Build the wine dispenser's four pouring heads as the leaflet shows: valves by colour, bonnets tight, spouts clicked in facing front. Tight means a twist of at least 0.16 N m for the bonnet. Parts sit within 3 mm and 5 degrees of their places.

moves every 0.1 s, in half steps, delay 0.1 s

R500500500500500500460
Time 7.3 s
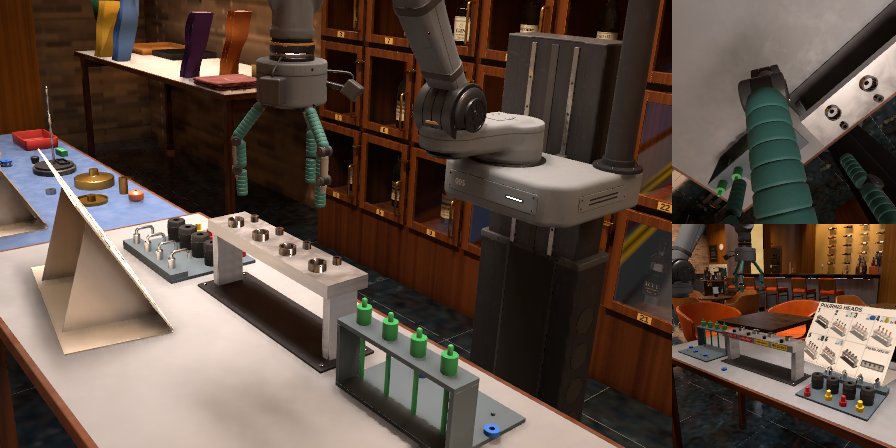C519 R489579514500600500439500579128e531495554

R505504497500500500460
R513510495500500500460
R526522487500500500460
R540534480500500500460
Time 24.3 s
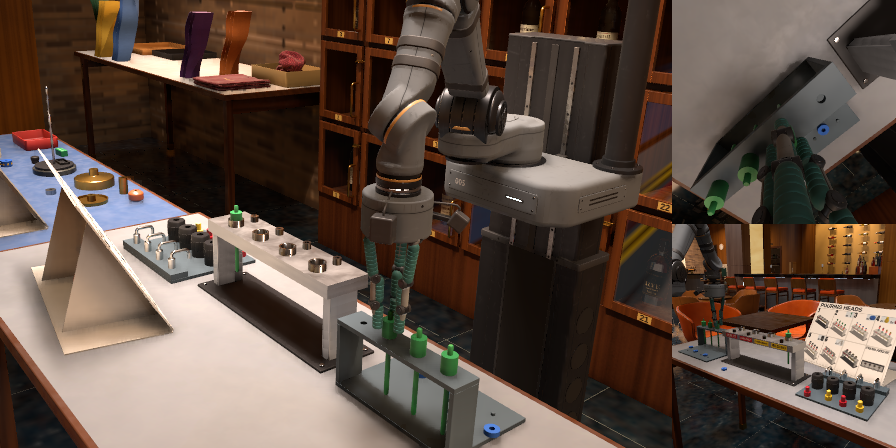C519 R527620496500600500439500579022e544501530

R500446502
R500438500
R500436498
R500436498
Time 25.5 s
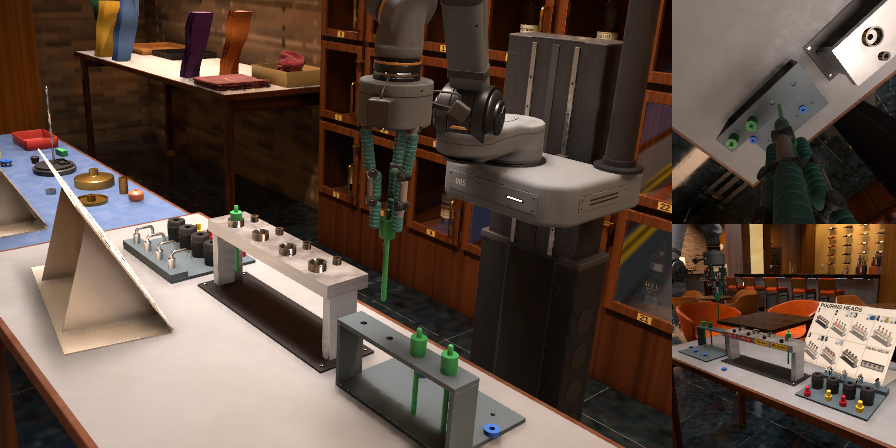C519 R522581503500600500439500579022e551489551

R443496586
R443500586
R445502584
R445500584
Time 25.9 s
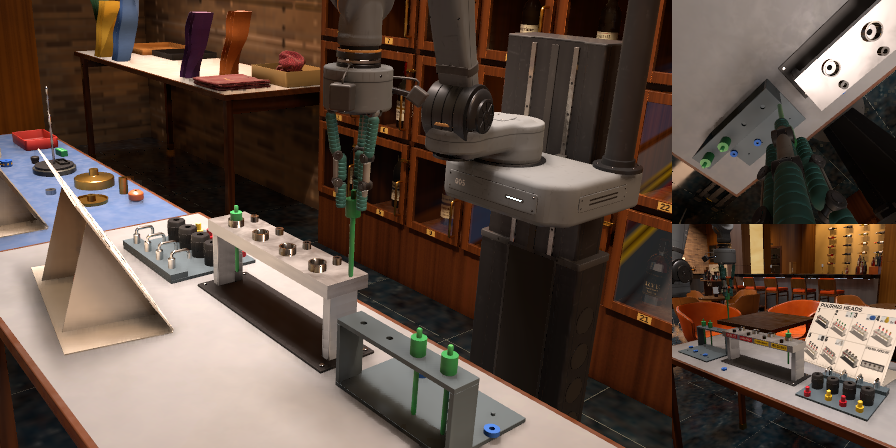C519 R511581519500600499439501579022e548488561

R445498584
R443496586
R444498588
R443500584
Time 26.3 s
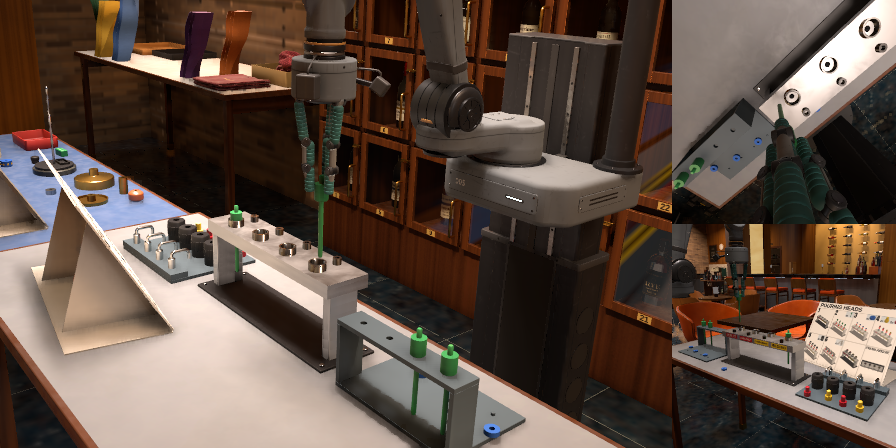C519 R499580538500600499439500579022e544487571

R444502580
R444502580
R446500580
R451500574
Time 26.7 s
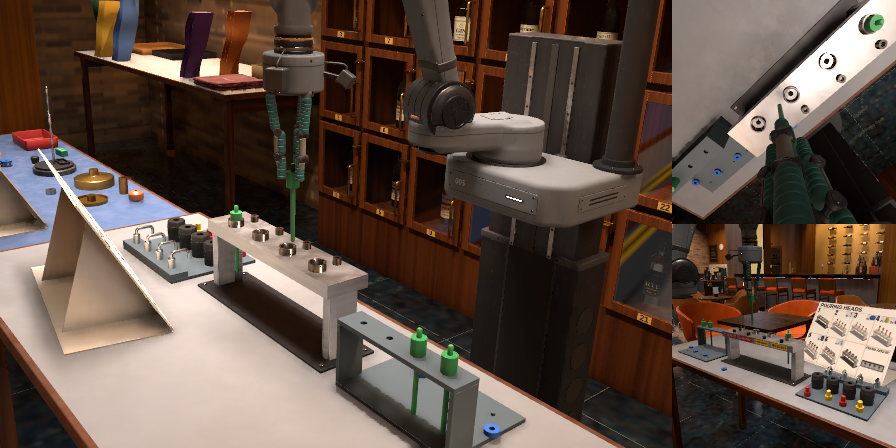C519 R486581556500600500439500579022e537488579

R458502564
R463504550
R468506543
R471510542
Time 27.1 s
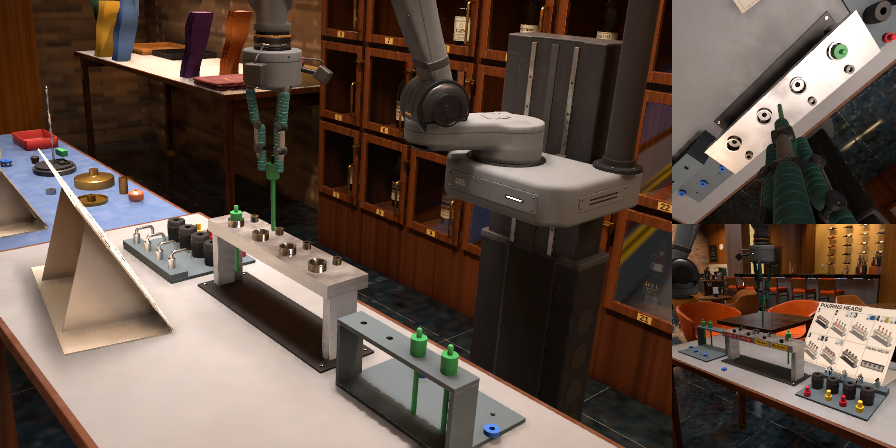C519 R477581569500600500439500579022e531489585

R472512538
R479510530
R486508518
R492504508
